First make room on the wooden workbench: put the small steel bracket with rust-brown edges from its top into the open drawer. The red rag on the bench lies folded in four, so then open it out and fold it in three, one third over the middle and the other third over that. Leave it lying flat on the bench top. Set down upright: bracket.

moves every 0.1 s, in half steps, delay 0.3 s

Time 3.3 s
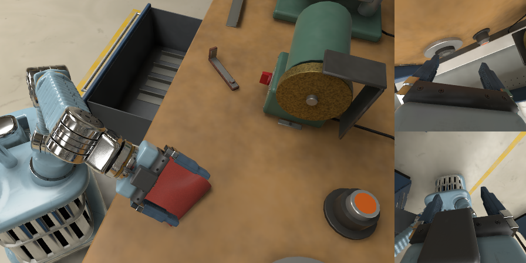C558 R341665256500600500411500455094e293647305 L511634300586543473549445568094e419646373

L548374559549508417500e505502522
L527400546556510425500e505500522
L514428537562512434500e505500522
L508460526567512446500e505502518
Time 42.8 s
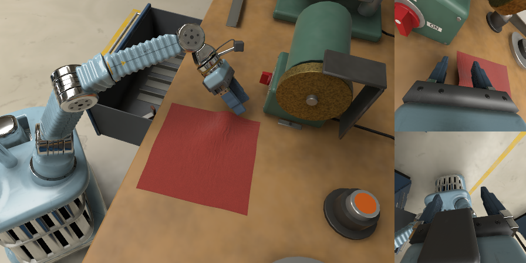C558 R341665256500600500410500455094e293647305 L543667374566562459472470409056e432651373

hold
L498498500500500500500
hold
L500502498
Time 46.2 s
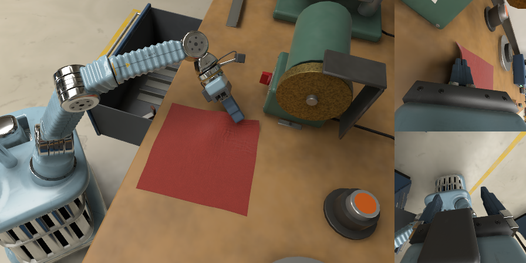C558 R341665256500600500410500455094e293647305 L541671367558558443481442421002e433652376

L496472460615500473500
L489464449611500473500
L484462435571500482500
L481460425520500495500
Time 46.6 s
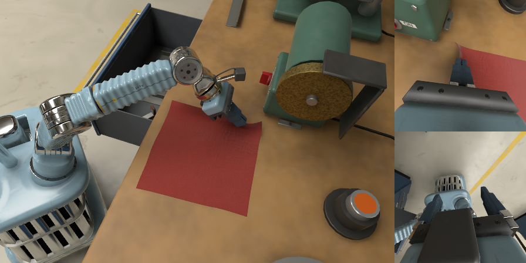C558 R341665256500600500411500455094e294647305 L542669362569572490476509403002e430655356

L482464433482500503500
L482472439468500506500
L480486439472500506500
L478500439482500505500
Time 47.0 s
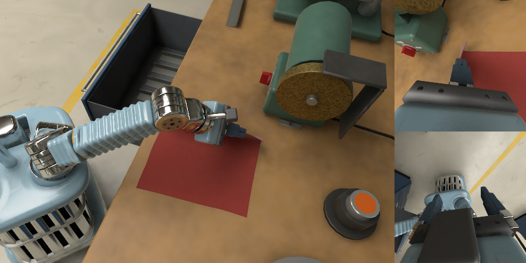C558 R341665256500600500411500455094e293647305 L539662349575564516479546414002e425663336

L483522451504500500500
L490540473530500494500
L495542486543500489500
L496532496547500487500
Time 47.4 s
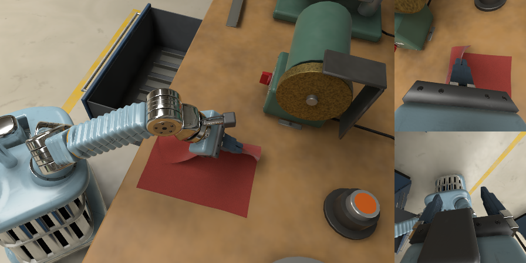C558 R341665256500600500410500455094e293647305 L535660336573569505478531407002e425662337

L504520526532500492500
L516510563510500497500
L518502567
L508498534
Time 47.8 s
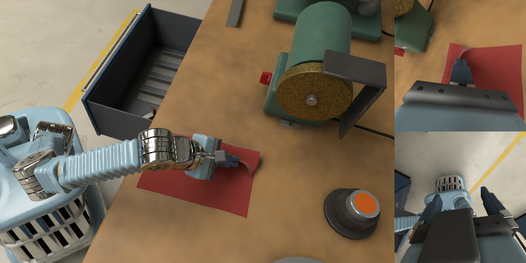C558 R341665255500600500411500455094e293647305 L535669334577559524480557420002e419669324

L500496506500500500500
hold
hold
hold
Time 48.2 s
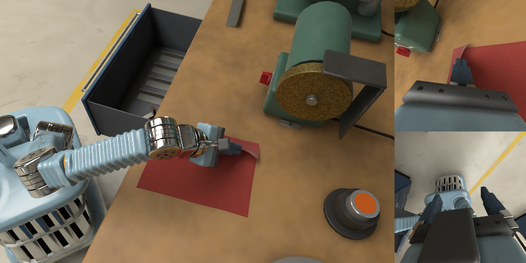C558 R341665256500600500410500455094e293647305 L537670343577559524480558421002e419668326

L495500486496500500530
L492502474492500502532
L493498478492500502500
L495490490492500500525
L495472488486502499500
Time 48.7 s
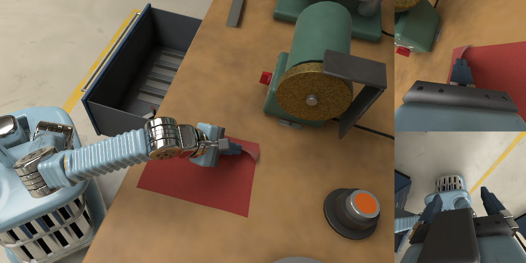C558 R341665256500600500410500455094e293647305 L537670343577559524481558421002e419668326

L487458483478504501495
L451464493473502514500
L414480509473500526496
L395490518476498534500
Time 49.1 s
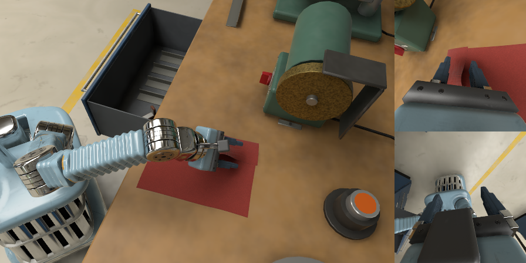C558 R341665256500600500411500455094e293647305 L536669338577561519480551416045e419667327

L393492520478498535496
L393490520478500537500
L391490521478500537496
L391490523476498537500
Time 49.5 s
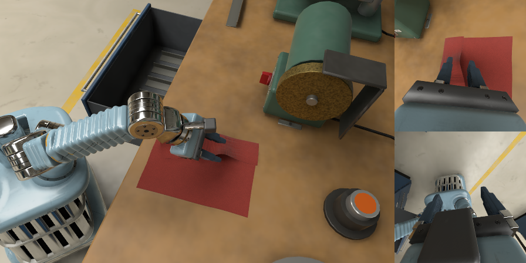C558 R341665256500600500410500455094e293647305 L525664338569572508474534410036e413659333

L397490520478498535500
L433492512487500523500
L472496506495500510500
hold
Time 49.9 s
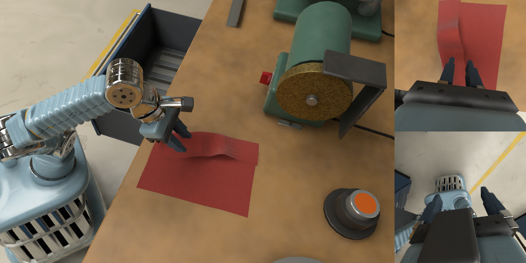C558 R341665256500600500411500455094e293647305 L500662343546588493469509405028e406652341

hold
hold
L506518494500500500492
L513538487500500500485
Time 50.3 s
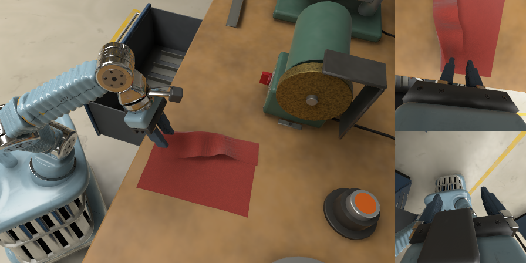C558 R341665255500600500410500455094e293647305 L492661344537592488469500405028e403650344

L515548485
L511544489
L506534502
L501524516
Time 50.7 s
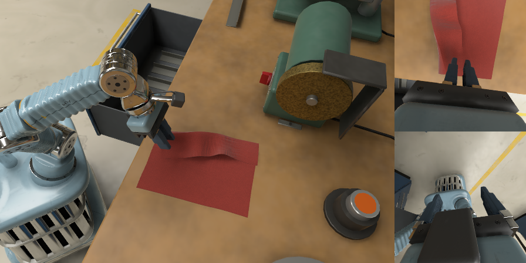C558 R341665256500600500411500455094e293647305 L493665343537592488469500405013e403651342

L498510528
L498500532
L500496536
L502496538
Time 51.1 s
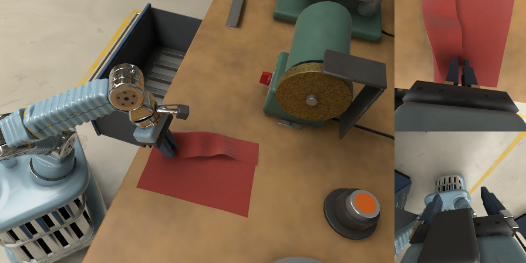C558 R341665256500600500411500455094e293647305 L495674343537592488469500405013e402653340

L502496538
L500496536
L502498536
L502498536
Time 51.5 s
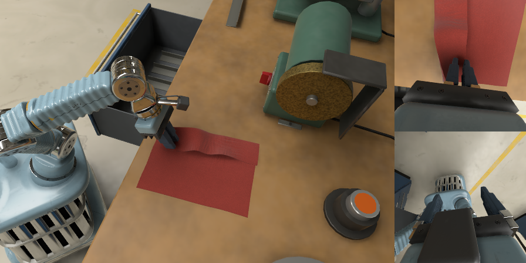C558 R341665256500600500410500455094e293647305 L495674350537592488469500405013e402651342

L504500536
L504494532
L507466524
L506438504500500500539
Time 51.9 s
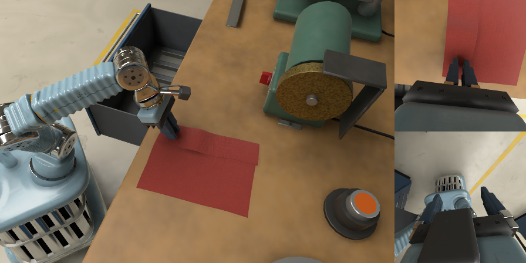C558 R341665256500600500411500455094e293647305 L496674357537592488469500405013e403650345

L495434454
L483448413
L483470425
L492488470
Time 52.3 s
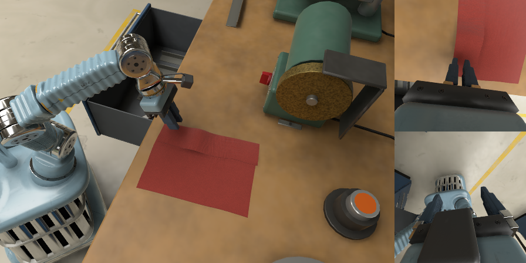C558 R341665256500600500411500455094e293647305 L497668361537592488469500405022e407649349

hold
hold
hold
hold
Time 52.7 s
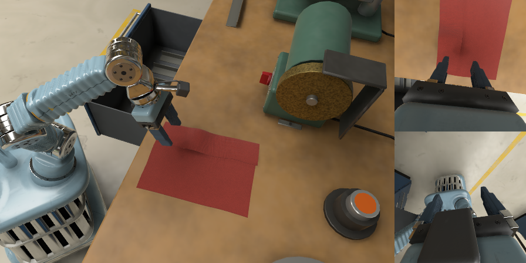C558 R341665255500600500411500455094e293647305 L495661348537592488469500405052e407650346

L490508467502498500500
L482520431504496500503
L477526411506496498500
L477526411504496498500
L477524413504494498500
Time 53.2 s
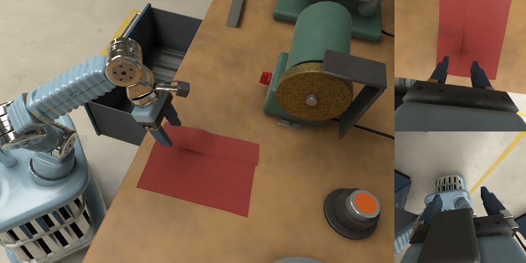C558 R341665256500600500410500455094e293647305 L495662346537592488469500405052e406650345

L477526421504494500500
L485534447
L493540478
L498526504500500500500
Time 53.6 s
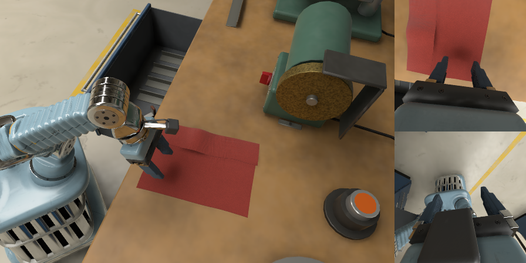C558 R341665256500600500411500455094e293647305 L490668328539592493473504404055e400656333

L503508516
L505498520
L505498520
L505494518
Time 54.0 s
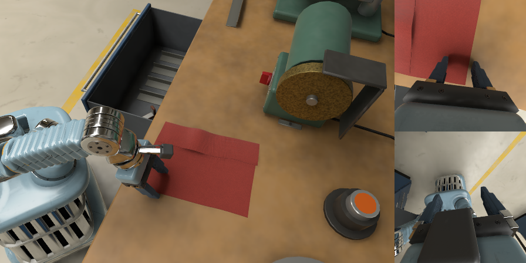C558 R341665255500600500411500455094e293647305 L488675321539592495474505404056e396660328

L505488518502500498500
L503480518508500498500
L501474514516500495497
L503470510532500492500
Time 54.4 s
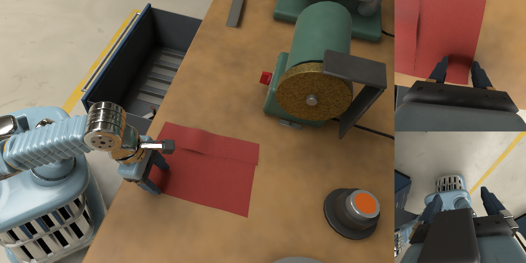C558 R341665255500600500410500455094e293647305 L489675324538592495474505404055e396659329

L500470506547500487489
L498476496565500482500
L495484488575500479484
L497504488555500485500
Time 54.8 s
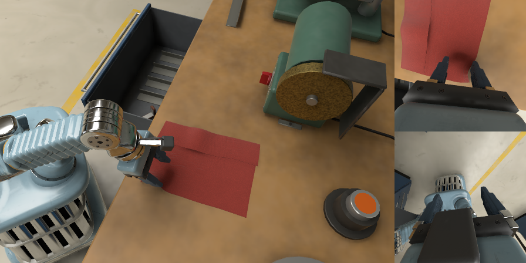C558 R341665256500600500411500455094e293647305 L490671327542591506474518405052e398660328

L498520494524500495472
L496522494502500500500
L495516486494500502500
L495508486
